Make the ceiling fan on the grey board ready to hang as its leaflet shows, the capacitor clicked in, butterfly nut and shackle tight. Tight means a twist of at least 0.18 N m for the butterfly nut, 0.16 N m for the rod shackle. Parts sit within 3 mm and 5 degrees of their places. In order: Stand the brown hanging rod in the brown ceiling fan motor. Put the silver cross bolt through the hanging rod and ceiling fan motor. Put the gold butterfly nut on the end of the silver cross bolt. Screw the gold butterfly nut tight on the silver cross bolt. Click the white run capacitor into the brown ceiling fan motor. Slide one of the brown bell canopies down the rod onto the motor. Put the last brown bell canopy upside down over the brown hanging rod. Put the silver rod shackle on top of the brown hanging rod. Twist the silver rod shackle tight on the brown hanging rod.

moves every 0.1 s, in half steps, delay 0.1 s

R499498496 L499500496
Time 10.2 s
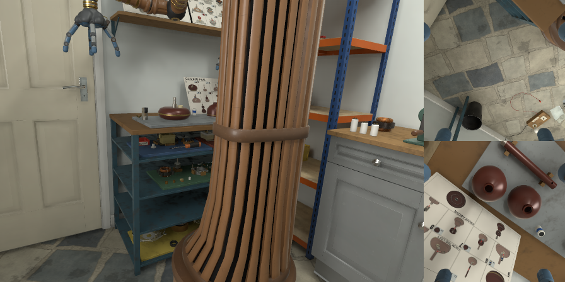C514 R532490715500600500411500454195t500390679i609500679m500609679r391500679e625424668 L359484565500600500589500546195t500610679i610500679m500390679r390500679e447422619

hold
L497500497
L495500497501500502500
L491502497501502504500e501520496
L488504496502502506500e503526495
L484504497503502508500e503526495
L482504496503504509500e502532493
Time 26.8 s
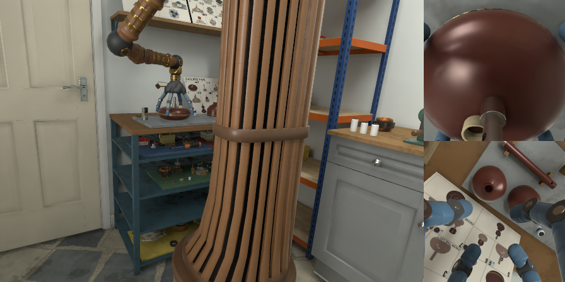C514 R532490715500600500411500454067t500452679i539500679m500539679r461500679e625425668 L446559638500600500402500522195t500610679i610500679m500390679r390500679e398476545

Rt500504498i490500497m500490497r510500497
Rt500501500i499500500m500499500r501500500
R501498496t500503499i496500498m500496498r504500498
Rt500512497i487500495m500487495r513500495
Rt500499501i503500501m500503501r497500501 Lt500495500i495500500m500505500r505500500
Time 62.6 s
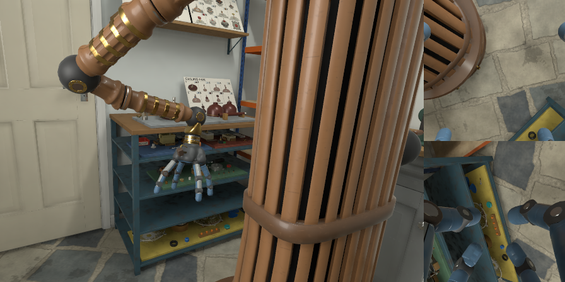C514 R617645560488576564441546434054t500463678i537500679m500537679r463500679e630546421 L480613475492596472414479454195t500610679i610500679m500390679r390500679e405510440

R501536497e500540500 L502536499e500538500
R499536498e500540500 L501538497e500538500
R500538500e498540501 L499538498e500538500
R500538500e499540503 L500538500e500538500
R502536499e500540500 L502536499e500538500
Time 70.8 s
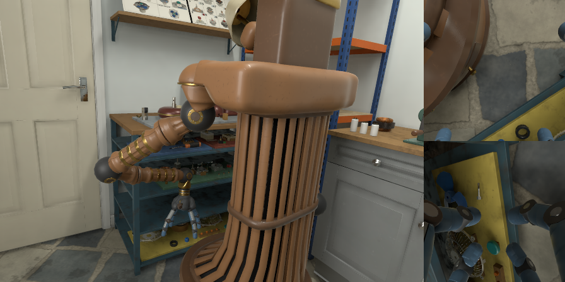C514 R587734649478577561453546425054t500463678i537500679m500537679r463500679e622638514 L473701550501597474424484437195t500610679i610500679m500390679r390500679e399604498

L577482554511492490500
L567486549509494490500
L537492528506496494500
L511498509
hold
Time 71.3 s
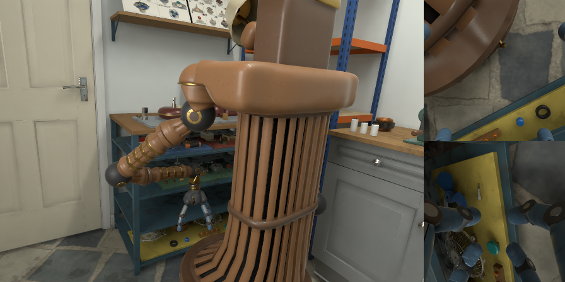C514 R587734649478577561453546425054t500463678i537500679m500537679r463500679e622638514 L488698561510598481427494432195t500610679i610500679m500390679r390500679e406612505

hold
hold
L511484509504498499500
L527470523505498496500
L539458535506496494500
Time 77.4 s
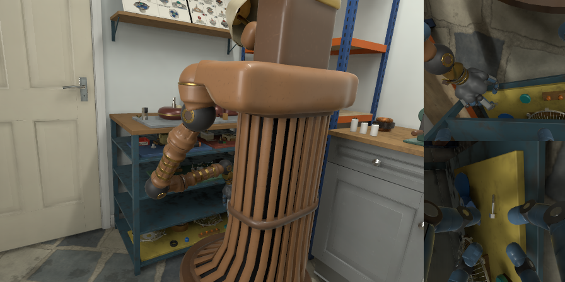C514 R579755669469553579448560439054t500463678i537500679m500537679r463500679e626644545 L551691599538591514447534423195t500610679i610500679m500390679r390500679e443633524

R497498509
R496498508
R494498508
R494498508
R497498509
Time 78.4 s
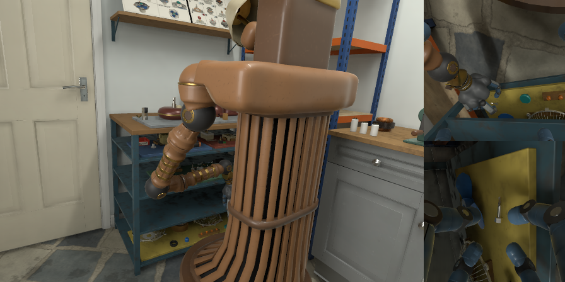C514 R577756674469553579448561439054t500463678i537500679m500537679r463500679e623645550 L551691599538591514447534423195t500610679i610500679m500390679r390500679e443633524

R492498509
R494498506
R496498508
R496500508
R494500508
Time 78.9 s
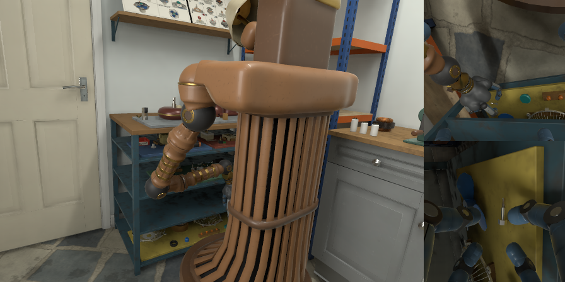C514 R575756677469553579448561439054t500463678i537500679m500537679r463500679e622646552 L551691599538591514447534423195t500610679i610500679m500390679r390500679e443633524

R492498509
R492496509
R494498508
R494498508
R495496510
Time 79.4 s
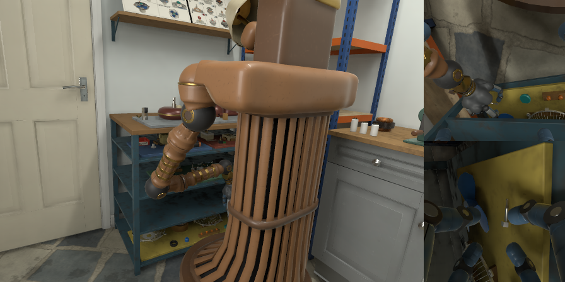C514 R573756679469553579448560439054t500463678i537500679m500537679r463500679e620646554 L551691599538591514447534423195t500610679i610500679m500390679r390500679e443633524

R495496510
R495498510
R494498508
R494498508
hold
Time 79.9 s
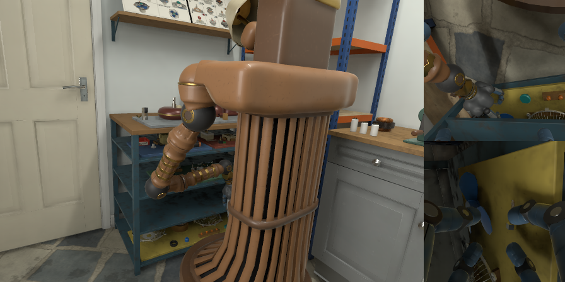C514 R572756682469553579448560439054t500463678i537500679m500537679r463500679e619647556 L551691599538591514447534423195t500610679i610500679m500390679r390500679e443633524

R499498503
hold
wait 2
R499498498
R497502499
hold
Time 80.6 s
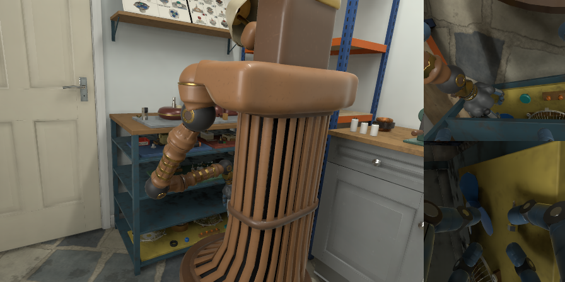C514 R572756683469553579448560439054t500463678i537500679m500537679r463500679e618647557 L551691599538591514447534423195t500610679i610500679m500390679r390500679e443633524

R500502500
R502502499
R499504498
R497504499
R497502499
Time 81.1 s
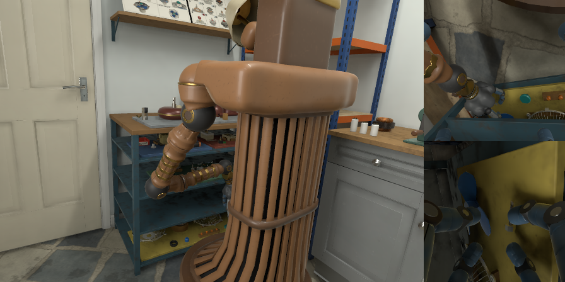C514 R571758683469553579448561439054t500463678i537500679m500537679r463500679e618647558 L551691599538591514447534423195t500610679i610500679m500390679r390500679e443633524

R497502499
R500502500
R498502501
R500502500
R500496500
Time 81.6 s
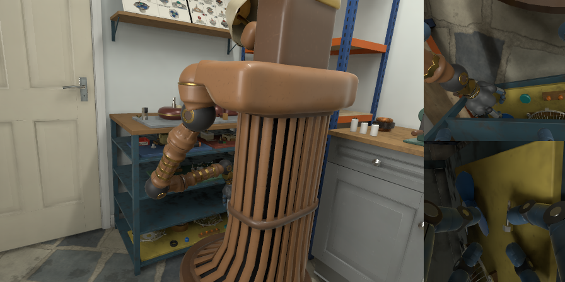C514 R571759683469553579448560439053t500463678i536499678m499536678r463500679e617647559 L551691599538591514447534423195t500610679i610500679m500390679r390500679e443633524

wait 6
R500498500
hold
hold
hold
hold
hold
R501498502
R501496504
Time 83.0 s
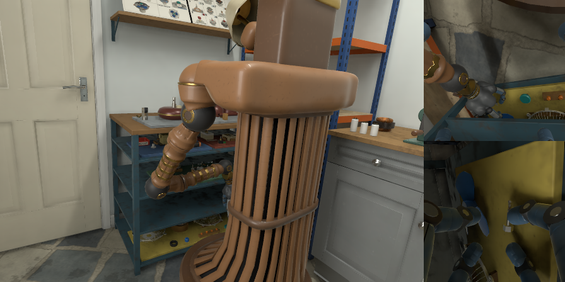C514 R571758683469553579448560439053t500463678i536500679m500536679r463500679e617647559 L551691599538591514447534423195t500610679i610500679m500390679r390500679e443633524

R500496506i501501501
R498496507
R496496506
R496498508
R498498507i499499499
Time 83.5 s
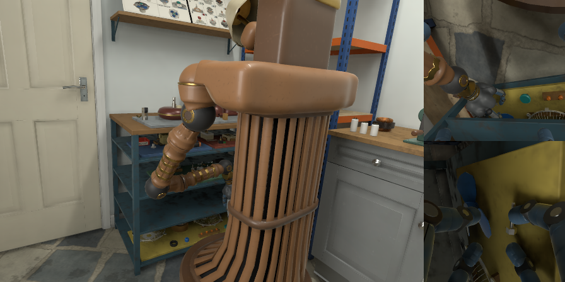C514 R570758684469553579448560439054t500463679i538501679m500536679r463500679e617647560 L551691599538591514447534423195t500610679i610500679m500390679r390500679e443633524

R498498507
R497498505
R497498505
R496496508
R494496508
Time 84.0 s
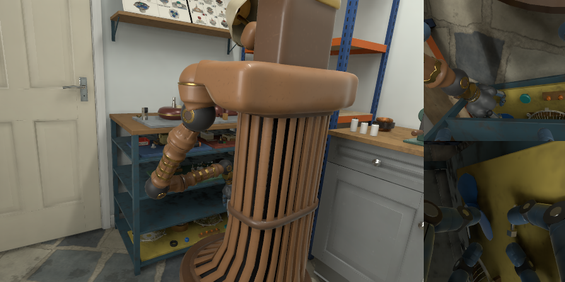C514 R570758686469553579448560439054t500463679i536500678m500536679r463500679e616647562 L551691599538591514447534423195t500610679i610500679m500390679r390500679e443633524

R494496508
R494498506
R494498506
R496498506
R497498505
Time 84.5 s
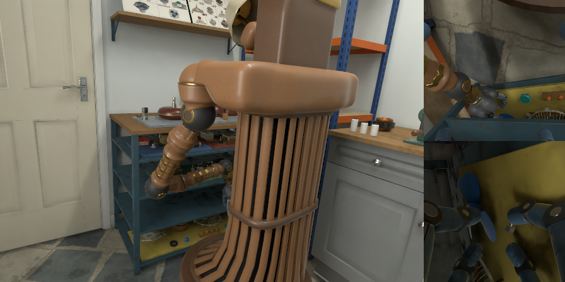C514 R568758689469553579448560439054t500463679i536500678m500536679r463500679e614648564 L551691599538591514447534423195t500610679i610500679m500390679r390500679e443633524

hold
hold
hold
hold
R505496490t500502500i498500500m500498500r502500500
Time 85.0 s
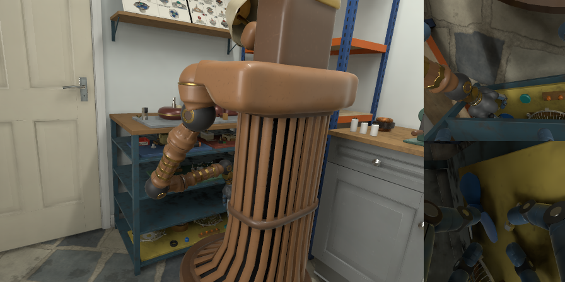C514 R568758689469553579448560439054t500463679i536500678m500536679r463500679e614648564 L551691599538591514447534423195t500610679i610500679m500390679r390500679e443633524

R508494480t500508500i492500500m500492500r508500500
R509494478t500511500i489500500m500489500r512500500
R508496480501496497500t500511500i489500500m500488500r512500500
R502498482503492495500t500512500i488500500m500488500r512500500
R497498486504488494500t500503499i495500498m500495498r506500498
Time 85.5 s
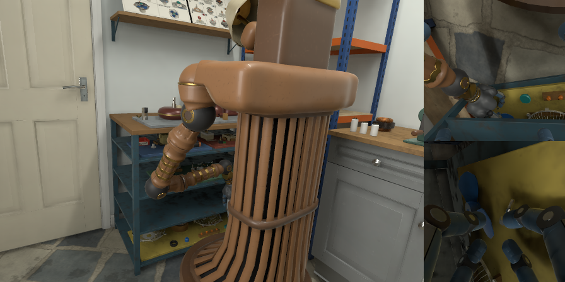C514 R570758685469553579449561439033t500473679i527500679m500527679r473500679e616647560 L551691599538591514447534423195t500610679i610500679m500390679r390500679e443633524

R494496489506486494500t500513493i480500489m500481489r520500489
R492496490508484491500t500503500i497500500m500497500r503500500
R490496491508482491500t500507497i490500495m500490495r510500495
R492496490506482492500t500513492i481500488m500480487r520500487
R495496491506484492500t500497502i505500503m500505503r496500503
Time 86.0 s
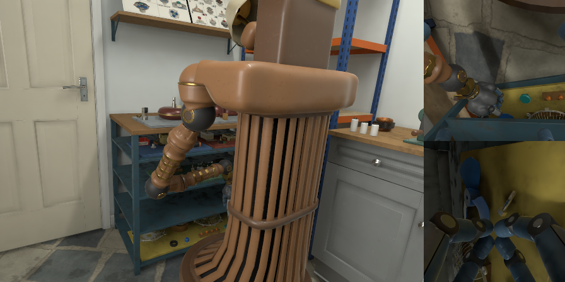C514 R568757682462551577463568437010t500484676i514500675m500514675r486500676e621646562 L551691599538591514447534423195t500610679i610500679m500390679r390500679e443633524

R492496490507484489500t500504498i494501497m500494497r507501497
R492498490507482489500t500494504i508501505m500508505r492501505
R490496491506482492500t500501500i499501500m500499500r501501500
R491496492506484492500t500508496i488500494m500488493r512500493
R491496492508484491500t500500501i501500501m500501501r500500501
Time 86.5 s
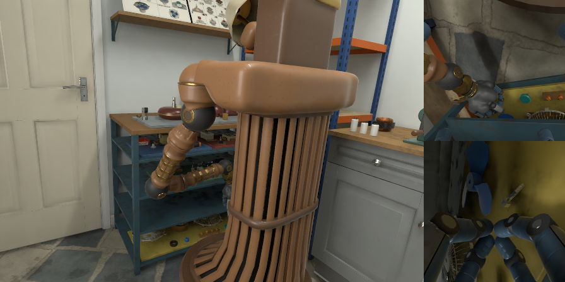C514 R565757679454551573480574436011t500484677i514500676m500515676r487500676e626643566 L551691599538591514447534423195t500610679i610500679m500390679r390500679e443633524

R490496491508482491500t500504498i495500497m500494497r506500497
R492496490508482491500t500496503i507500504m500506504r493500504
R495496491506484492500t500496502
R493496492506484492500
R491496492507482489500
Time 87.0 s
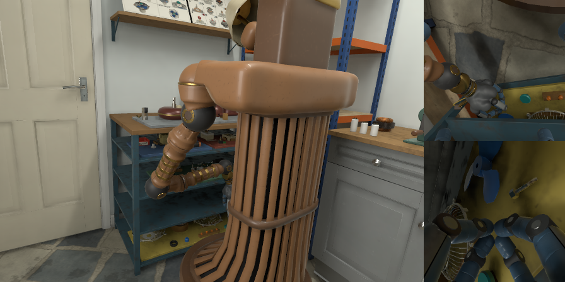C514 R563757677448550569496579439012t500484678i515500678m500516678r485500678e630641569 L551691599538591514447534423195t500610679i610500679m500390679r390500679e443633524

R493496492507484489500e516488524
R495496491506486492500e516488522
R495496491504488494500e509492514
R499498496503492497500e505496509
hold
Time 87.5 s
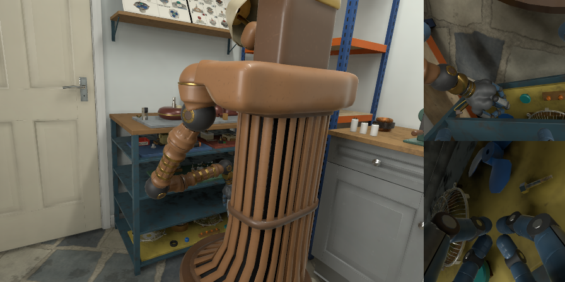C514 R561756675443551564511582444015t500482679i517500679m500518679r483500679e634639574 L551691599538591514447534423195t500610679i610500679m500390679r390500679e443633524

hold
hold
Ri508500500
hold
Ri509500501
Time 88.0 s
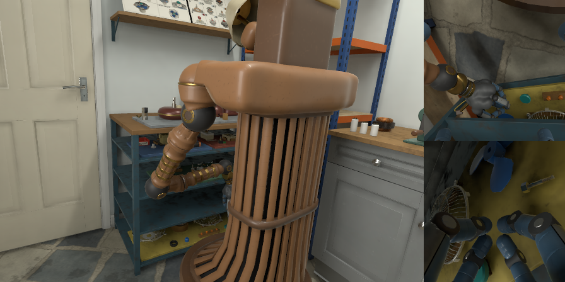C514 R561756675442551563512583445015t500482679i521500678m500518679r483500679e634639574 L551691599538591514447534423195t500610679i610500679m500390679r390500679e443633524

Ri512500503
Ri513500503
Ri513500503
Ri513500502
Ri513500501
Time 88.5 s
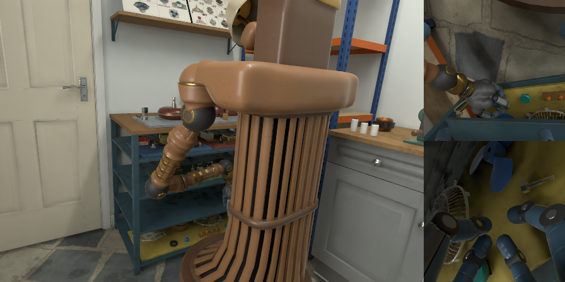C514 R561756675442551563512583445016t500482679i538500682m500518679r483500679e634639574 L551691599538591514447534423195t500610679i610500679m500390679r390500679e443633524

Ri513500501
Ri513500501
Ri514500501
Ri513500500
Ri507500497
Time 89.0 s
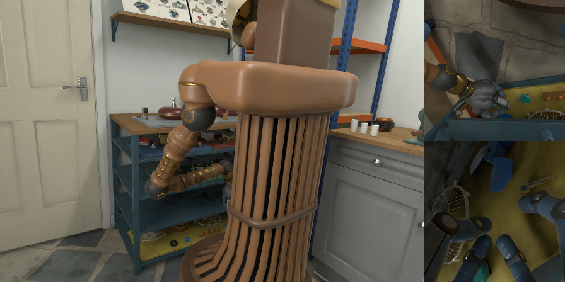C514 R561756675442551563512583445016t500482679i558500684m500518679r483500679e634639574 L551691599538591514447534423195t500610679i610500679m500390679r390500679e443633524

Ri512500499
Ri514500499
Ri516500499
Ri514500498
Ri514500498
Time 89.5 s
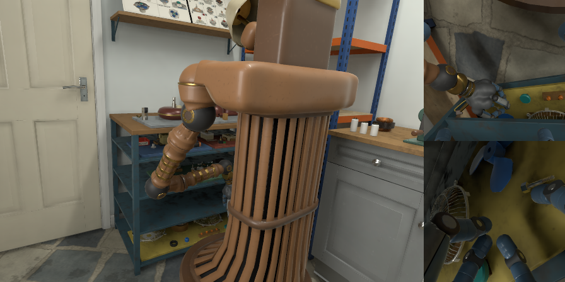C514 R561756675442551563512583445016t500482679i576500682m500518679r483500679e634639574 L551691599538591514447534423195t500610679i610500679m500390679r390500679e443633524

Ri511500498
hold
hold
hold
R498496501
R497496505
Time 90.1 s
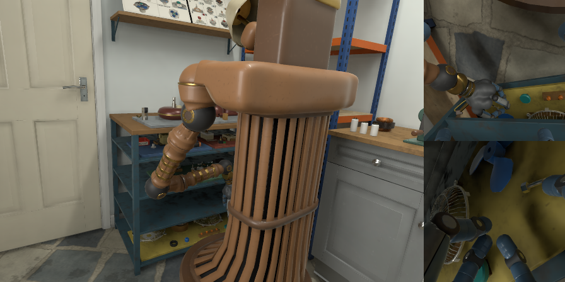C514 R561756675442551563512583445016t500482679i589500679m500518679r483500679e634639574 L551691599538591514447534423195t500610679i610500679m500390679r390500679e443633524

R496498508
R494498508
R492496509
R494498508
R497498509
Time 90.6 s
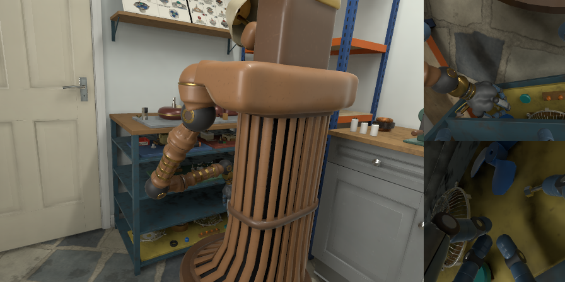C514 R560756677442551563512583445016t500482679i589500679m500518679r483500679e633639576 L551691599538591514447534423195t500610679i610500679m500390679r390500679e443633524

R497498509
R497498509
R497498509
R497498509
R495498510
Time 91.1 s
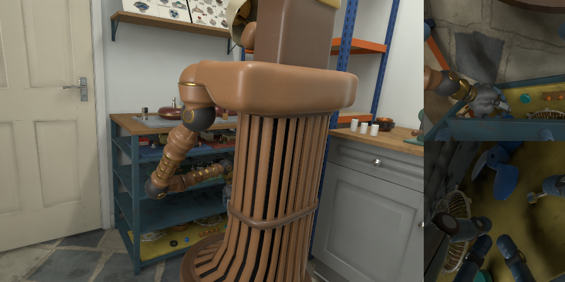C514 R559756679442551563512582445016t500482679i589500679m500518679r483500679e631639578 L551691599538591514447534423195t500610679i610500679m500390679r390500679e443633524

R495498510
R495498510
R495498510
R496496512498502501500
R496496508
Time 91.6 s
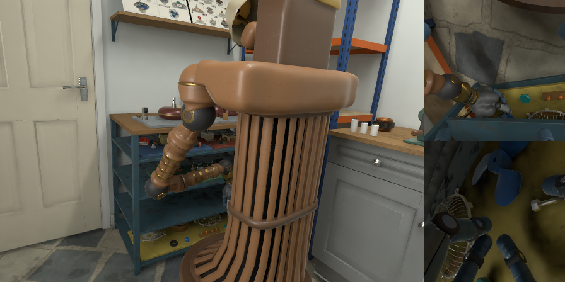C514 R557756682442551563512583445016t500482679i589500679m500518679r483500679e629639581 L551691599538591514447534423195t500610679i610500679m500390679r390500679e443633524

R499496504499502503500
R501498502499502503500
R499498503499502503500
R497496503499502503500
R498496501498502501500
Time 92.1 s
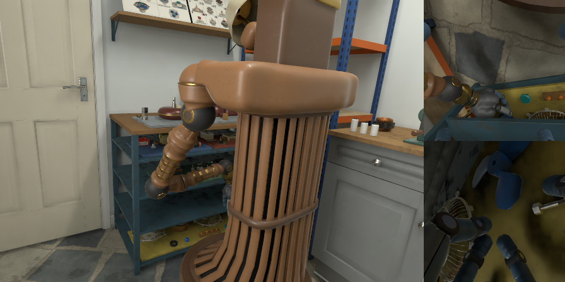C514 R557756684442551563510582443016t500482679i589500679m500518679r483500679e629639582 L551691599538591514447534423195t500610679i610500679m500390679r390500679e443633524

R500498500498502501500
R501498502499502503500
R501498502499502503500
R501498502497502503500
hold
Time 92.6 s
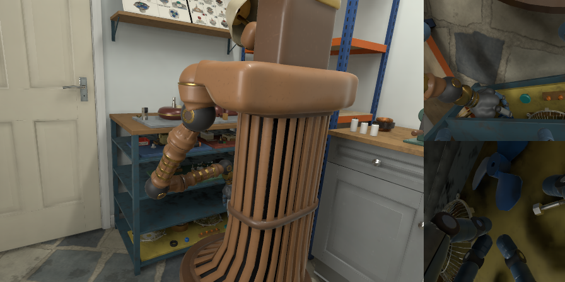C514 R557756684442551563507581441016t500482679i589500679m500518679r483500679e629639583 L551691599538591514447534423195t500610679i610500679m500390679r390500679e443633524

R503498501499502503500
R503498501499502503500
R500498500499502503500
R498496501499502503500
R498496501499502503500
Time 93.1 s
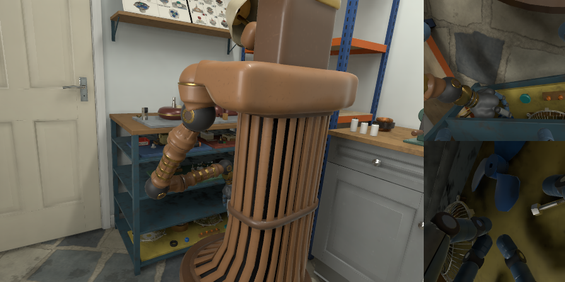C514 R557756685442551563504580440016t500482679i589500679m500518679r483500679e629639584 L551691599538591514447534423195t500610679i610500679m500390679r390500679e443633524

R498498501498502501500
hold
R500498500
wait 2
R499498498
R500498494
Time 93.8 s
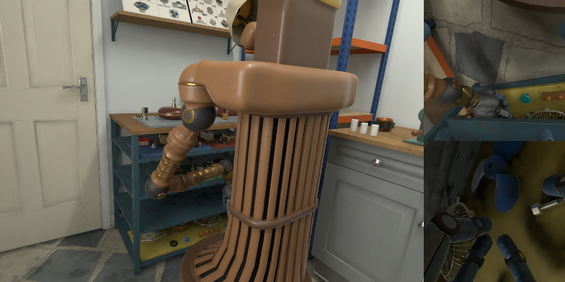C514 R557756685442551563502579438016t500482679i589500679m500518679r483500679e628639584 L551691599538591514447534423195t500610679i610500679m500390679r390500679e443633524

R499498492
R499498492
R497498492
R497496492
R497496491
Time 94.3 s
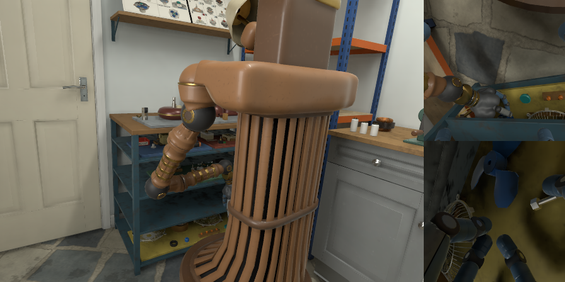C514 R556757683442551563503579439016t500482679i589500679m500518679r483500679e629639582 L551691599538591514447534423195t500610679i610500679m500390679r390500679e443633524

R499496490
R501496491
R502498493
R502498493
R499496492
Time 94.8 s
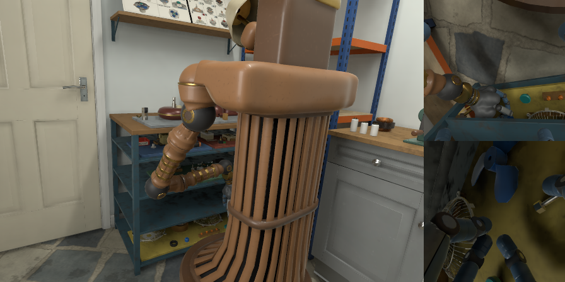C514 R556756681442551564502579438016t500482679i589500679m500518679r483500679e630639580 L551691599538591514447534423195t500610679i610500679m500390679r390500679e443633524

R497496492i501501499
R499496492
R502498493i501500500
R502498493
R499498492
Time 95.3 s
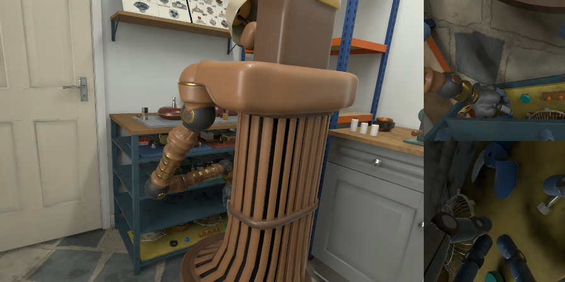C514 R556756679442551564502579438016t500482679i590500679m500518679r483500679e631640578 L551691599538591514447534423195t500610679i610500679m500390679r390500679e443633524

R500498494i499500500
R501498496
Ri499501500
hold
hold
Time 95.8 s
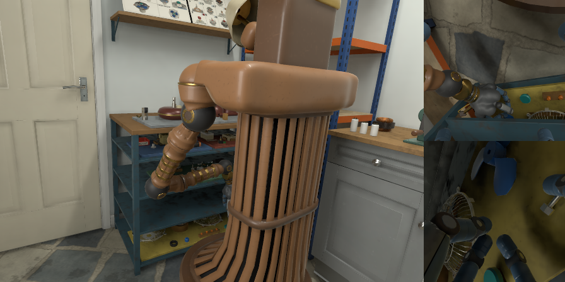C514 R557756678442551564502579439016t500482679i590499679m500518679r483500679e631640577 L551691599538591514447534423195t500610679i610500679m500390679r390500679e443633524

hold
R501498497i500501500
R505498496
R505498496
R505500496498500501500i501502500
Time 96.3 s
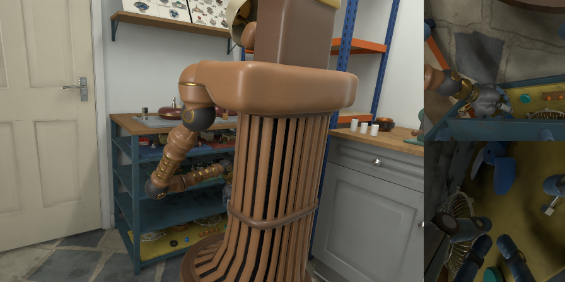C514 R557756677442551563503579439016t500482679i589500679m500518679r483500679e631640576 L551691599538591514447534423195t500610679i610500679m500390679r390500679e443633524

R505500496
R504500494497500499500
R504500494i502503500
R504500494497500499500i503504500
R504500494i503505500
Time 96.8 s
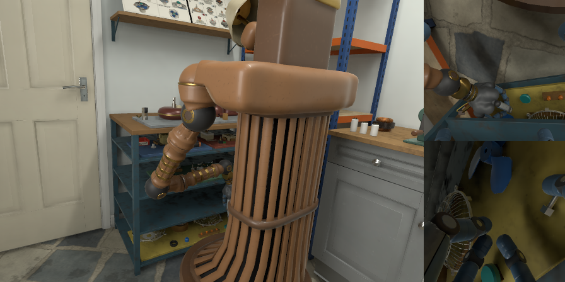C514 R558756676443553563503578438016t500482679i589499679m500518679r483500679e633639576 L551691599538591514447534423195t500610679i610500679m500390679r390500679e443633524

R504500494497500499500i504506499
R504500494i504507499
R504502494i505508498
R506502494496500499500
R498500501498500501500i505509499
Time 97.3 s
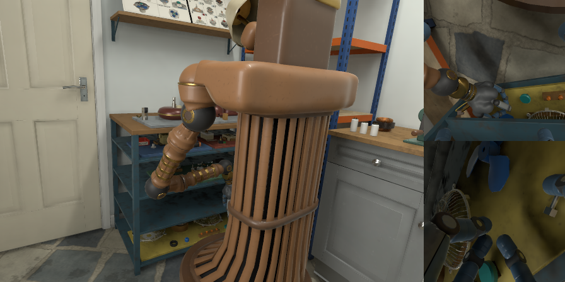C514 R559756675443554562505578437016t500482679i590499679m500518679r483500679e634638575 L551691599538591514447534423195t500610679i610500679m500390679r390500679e443633524

hold
Ri504508500
Ri502507500
Ri501505501
Ri500504501
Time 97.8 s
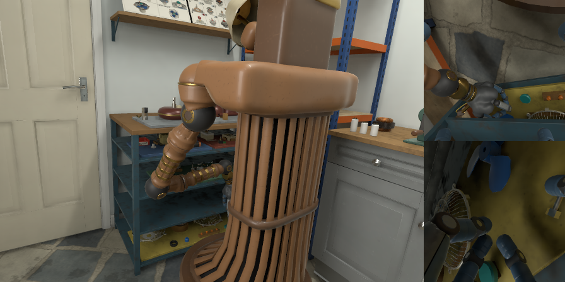C514 R559756676443554562506578437016t500482679i591501679m500518679r483500679e634638575 L551691599538591514447534423195t500610679i610500679m500390679r390500679e443633524

R499502498496502501500i499503501
R499498498i499502500
R499494498i499501499
R498492501i500501498
R497494503i501499497
